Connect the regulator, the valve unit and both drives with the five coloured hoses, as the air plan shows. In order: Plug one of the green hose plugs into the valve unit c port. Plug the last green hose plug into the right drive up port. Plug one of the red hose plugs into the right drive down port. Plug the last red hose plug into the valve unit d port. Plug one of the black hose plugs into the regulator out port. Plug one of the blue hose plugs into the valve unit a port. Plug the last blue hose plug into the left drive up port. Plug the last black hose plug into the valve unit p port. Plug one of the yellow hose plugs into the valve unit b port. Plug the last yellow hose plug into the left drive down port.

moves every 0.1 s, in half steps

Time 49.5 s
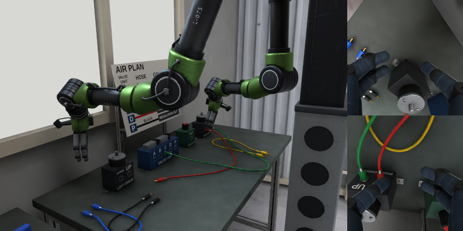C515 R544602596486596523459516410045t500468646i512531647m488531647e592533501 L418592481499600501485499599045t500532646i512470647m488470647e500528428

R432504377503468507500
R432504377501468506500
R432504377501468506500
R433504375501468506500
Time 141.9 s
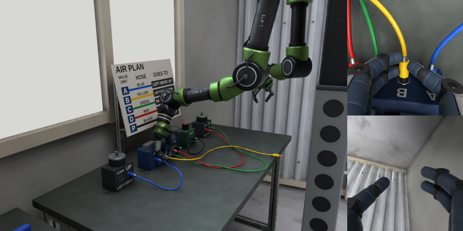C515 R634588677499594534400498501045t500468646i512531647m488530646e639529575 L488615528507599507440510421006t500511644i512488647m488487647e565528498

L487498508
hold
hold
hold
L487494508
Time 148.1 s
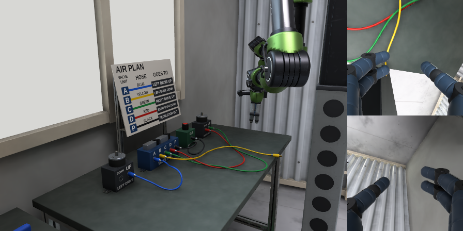C515 R633558676499594535400498501045t500468646i512531647m488530646e638530578 L590583561504596526532474591045t500532646i512469647m488470647e576519446

hold
hold
hold
B496500500
B483502500
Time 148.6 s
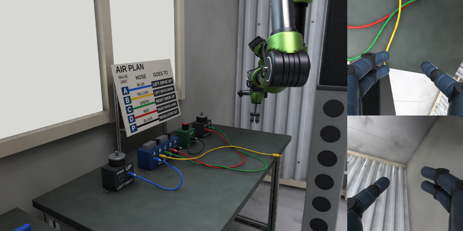C515 R634558676499594534400499501045t500468646i512531647m488530646e639530577 L591583561504596526531474591045t500532646i512469647m488470647e576519446

B467504500
B456506500
B452507500
B457506500
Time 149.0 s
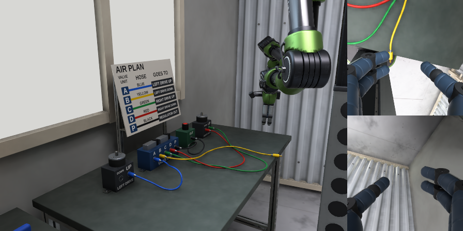C515 R647558666499594535400498501045t500468646i512531647m488530646e652529566 L604583551504596527531474591045t500532646i512469647m488470647e588519435

B470504500
hold
hold
hold
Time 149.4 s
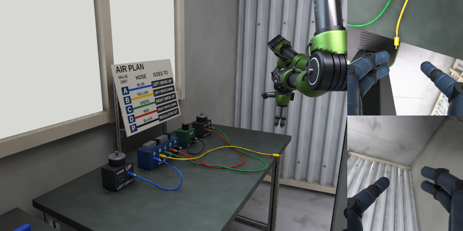C515 R654557660498594535400498501045t500468646i512531647m488530646e658530563 L611583545504596527531473591045t500532646i512469647m488470647e596519431

hold
hold
hold
hold
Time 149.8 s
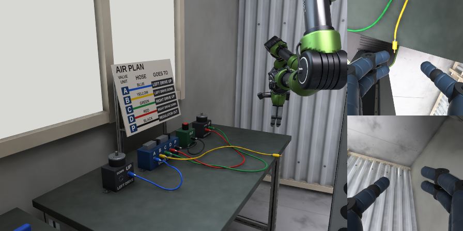C515 R652558662499594534400498501045t500468646i512531647m488530646e657530562 L609583546504596526531474591045t500532646i512469647m488470647e594519431

hold
hold
hold
hold
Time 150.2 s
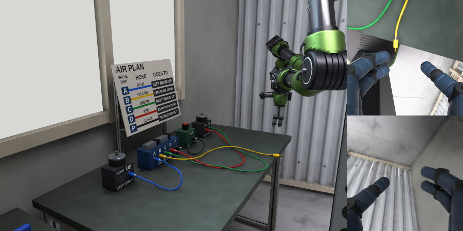C515 R653558661499594535400498501045t500468646i512531647m488530646e657530562 L610583546504596527531474591045t500532646i512469647m488470647e595519430

hold
hold
R502502497 L502504497
R502514497e500516500 L501514498e500516500
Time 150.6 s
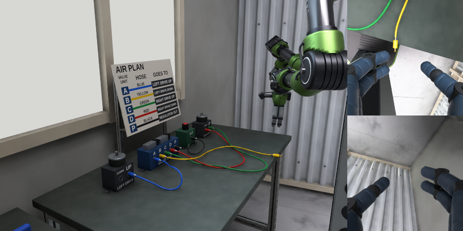C515 R653558661499594535400498501045t500468646i512531647m488530646e657530562 L610584546504596526531474591045t500532646i512469647m488470647e595519431

R501530498e500532500 L500530500e500532500
R500548500e500546500 L500546500e500546500
R500560500e501550498 L500560500e499550502
R500562500e501550498 L501562498e499552502
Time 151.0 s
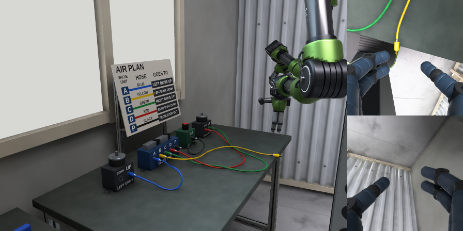C515 R653565661499594534400498501045t500468646i512531647m488530646e657536562 L610591546504596526531474591045t500532646i512469647m488470647e595525431

R501556498e501552498 L501558498e499552502
R501550498e500552500 L501552498e500552500
R501550498e500552500 L501552498e500552500
R501550498e500552500 L501550498e500552500
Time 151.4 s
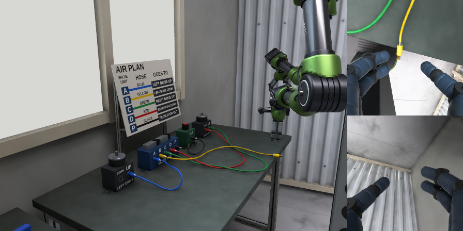C515 R653575661499594535400498501045t500468646i512531647m488530646e658545562 L610601546504596527531473591045t500532646i512469647m488470647e595534431

R500550500e500552500 L500548500e500552500
R500550500e500552500 L500550500e500552500
R500550500e500552500 L501550498e500552500
R501542498e499552502 L501544498e499552497
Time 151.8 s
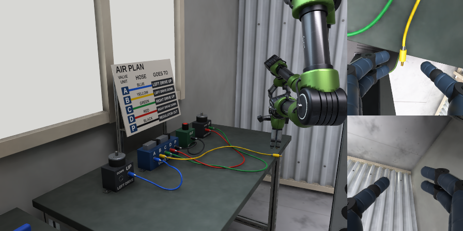C515 R653584661499594535400498501045t500468646i512531647m488530646e658554562 L610610546504596527531473591045t500532646i512469647m488470647e595544431

R501528498e499544504 L501530498e499542497
hold
hold
hold
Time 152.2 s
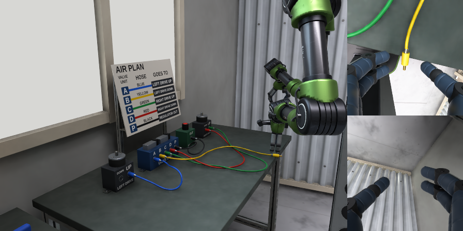C515 R653588661499594535400498501045t500468646i512531647m488530646e657560562 L610613546504596527531473591045t500532646i512469647m488470647e595549430

hold
hold
L504506505492500502500t500496500i500504500m500504500
L505512510486502503500t500488500i500512500m500512500
L507516514481502504500t500494499i500505499m500505499
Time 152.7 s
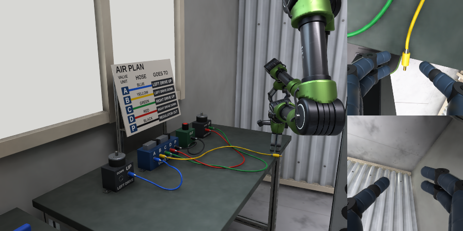C515 R653588661499594535400498501045t500468646i512531647m488530646e657560562 L610614547504597523532477592037t500527646i512473647m488473647e595550433

L509518515479502503500t500498500i500503500m500502500
L509518515478502505500t500498500i500502500m500502500
L509518515478502505500t500488497i500510498m500510498
L507520512481500504500t500497500i500503500m500503500
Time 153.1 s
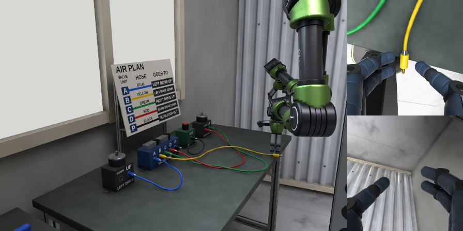C515 R653588661499594535400498501045t500468646i512531647m488530646e657560562 L611618549502599510533490594025t500521645i512479646m488479646e595554442

L505522508483500503500t500495499i500504499m500504499
L503524502489500502500t500489496i500509497m500509497
R501500498 L503524502t500498500i500502500m500502500
L503524499494500501500t500504502i500498502m500498502
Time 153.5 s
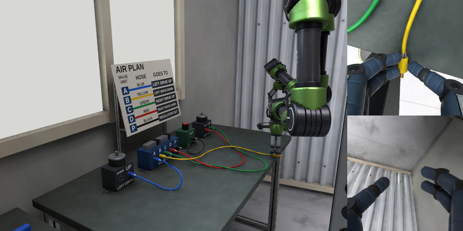C515 R653588661499594534400498501045t500468646i512531647m488530646e657560562 L612622550500600502533498594008t500512642i512487644m488487644e595556447

L500522500t500508503i500495502m500495502
L500514500497500501500
hold
hold
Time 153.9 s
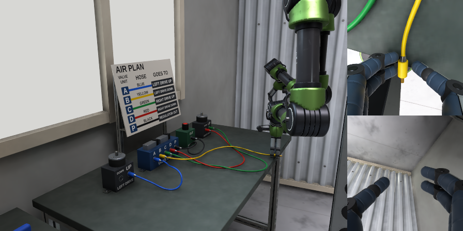C515 R653588661499594535400498501045t500468646i512531647m488530646e657560562 L612624550500600500533500594019t500518645i512482646m488482646e595556449

Lt500497500i500503500m500504500
Li500504500
Lt500496500m500504500
Lt500496500i500504500m500505500
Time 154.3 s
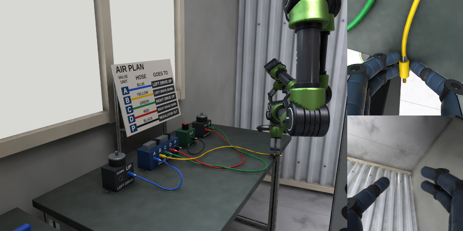C515 R653588661499594534400498501045t500468646i512531647m488530646e657560562 L612624550500600500533500594013t500516645i512485646m488485646e595556449

Li500504500
Lt500501500i500504500m500500501
L501504496t500496499i500502499m500503499
Lt500487494i500509496m500511495
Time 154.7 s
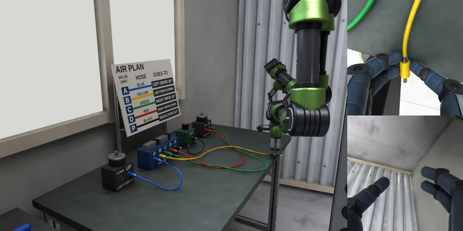C515 R653588661499594535400498501045t500468646i512531647m488530646e657560562 L612624550500600500533500594011t500515645i512487647m488486647e595556449

Lt500478489i500515493m500518492
Lt500477488i500518492m500520491
Lm500519491
hold
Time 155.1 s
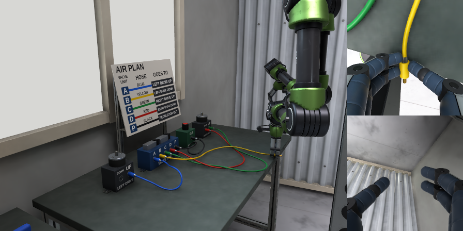C515 R653588661499594535400498501045t500468646i512531647m488530646e657560562 L612625550500600500533500594007t500512644i512488646m488488646e595556449

hold
L499486497511500498500
L499468494524502496500
L488448485534510499500
L474438474537522502500
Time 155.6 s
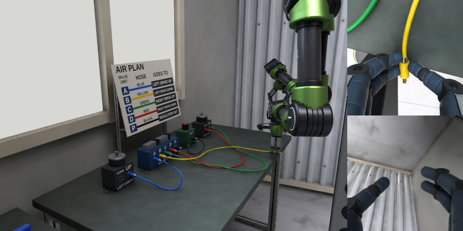C515 R653588661499594534400498501045t500468646i512531647m488530646e657560562 L612620550501599511535489593007t500512644i512488646m488487646e595554442

L449438457525540514500
L426442445511556527500
L411450435499570538500
L403458429496578543500
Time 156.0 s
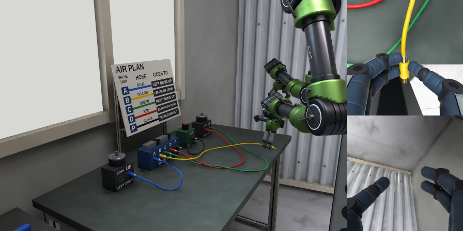C515 R653588661499594535400498501045t500468646i512531647m488530646e657560562 L600610541494597522562487578007t500512644i512488646m488487646e605549431

L395468427492582545500
L390478423489582546500
L386488423487580546500
L386496423484578547500
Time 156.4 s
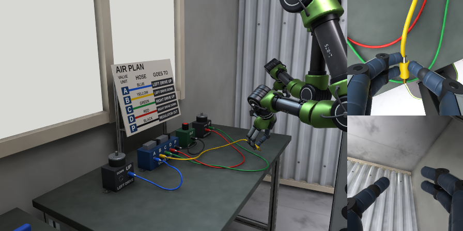C515 R653588661499594535400498501045t500468646i512531647m488530646e657560562 L581605528478594525591511539007t500512644i512488646m488487646e624547435

L382502425478574548500
L382506425474572547500
L379510428470572545500
L379510428467570543500
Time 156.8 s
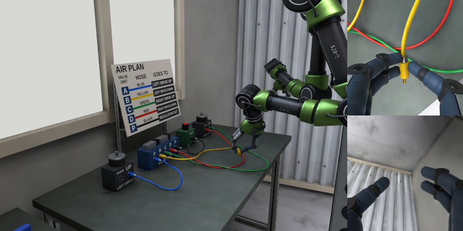C515 R653588661499594535400498501045t500468646i512531647m488530646e657560562 L561606516464589527592539494007t500512644i512488646m488487646e632550448

L377508429462570540500
L376504431458568535500
L375500432454568530500
L372496436452568526500
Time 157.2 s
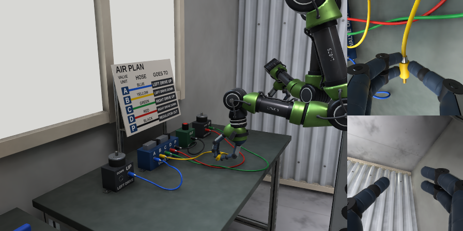C515 R653588661499594535400498501045t500468646i512531647m488530646e657560562 L540607504456586525570550449007t500512644i512488646m488487646e628554459

L371492437449568519500
L369490441449568512500
L366490441451568506500
L365490443451570502500
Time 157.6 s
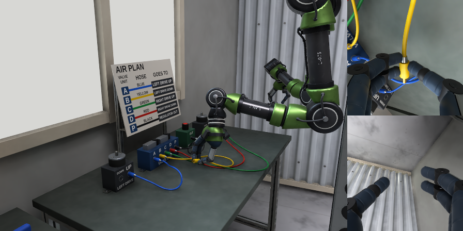C515 R653588661499594534400498501045t500468646i512531647m488530646e657560562 L518606493458589519537535414007t500512644i512488646m488487646e615558469

L365494443452572497500
L368498442454574494500
L368504442459576490500
L368510442463576488500
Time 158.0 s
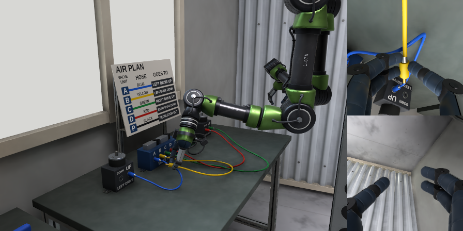C515 R652588661499594534400498501045t500468646i512531647m488530646e657560562 L495606483470595512495511401007t500512644i512488646m488487646e597560475

L368518442467578485500
L369524445471580486500
L375530457480572480500
L385532475489560473500
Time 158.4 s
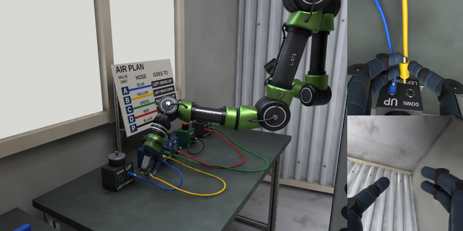C515 R652588661499594535400498501045t500468646i512531647m488530646e657560562 L473611474485599506451498413007t500512644i512488646m488487646e576557477

L407528496496538469500
L430522512504520469500
L459512516503506478500
L482504510503502488500
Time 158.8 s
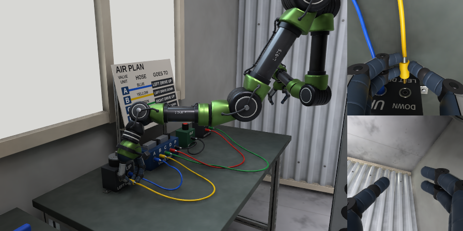C515 R652588661499594535400499501045t500468646i512531647m488530646e657560562 L460615474505600508437509423007t500512644i512488646m488487646e554549478

hold
hold
hold
L494496506499500502500
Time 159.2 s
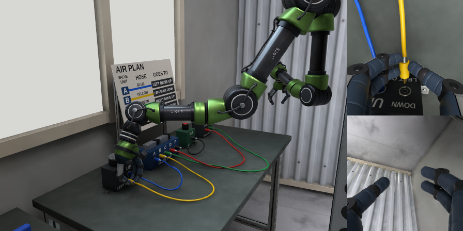C515 R653588661499594535400498501045t500468646i512531647m488530646e657560562 L460615475506599508437511423007t500512644i512488646m488487646e553548478

L485494512
L481494514
L483496511
L488498507
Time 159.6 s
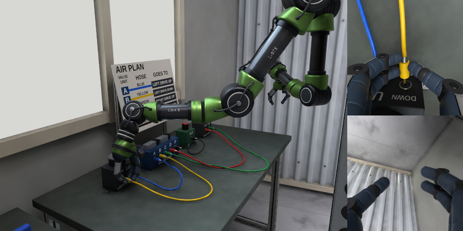C515 R652588661499594535400499501045t500468646i512531647m488530646e657560562 L457615477506600508437510423007t500512644i512488646m488487646e550546479

L491498506
L491498506
L491496506
L490496508
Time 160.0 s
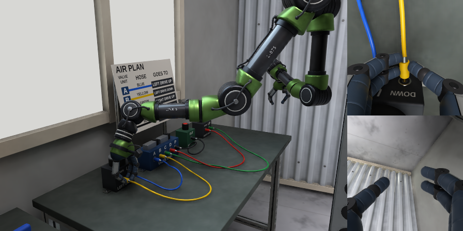C515 R653588661499594535400498501045t500468646i512531647m488530646e657560562 L455615477506600508437510423007t500512644i512488646m488488646e548545479

L489498510
hold
L493498507
hold
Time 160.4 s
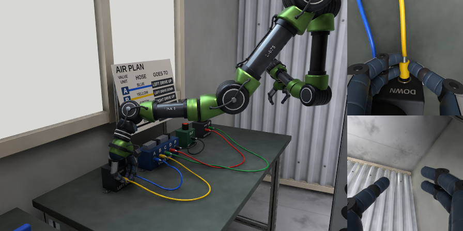C515 R653588661499594535400498501045t500468646i512531647m488530646e657560562 L454615478507600507437510423007t500512644i512488646m488487646e546544479

hold
L489494510
L481494514
L475492520
L471492522
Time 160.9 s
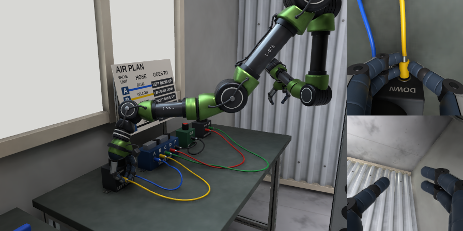C515 R653588661499594535400498501045t500468646i512531647m488530646e657560562 L453615478507599507438510423007t500512644i512488646m488487646e544543480

L471492522
L471492522
hold
L474492519
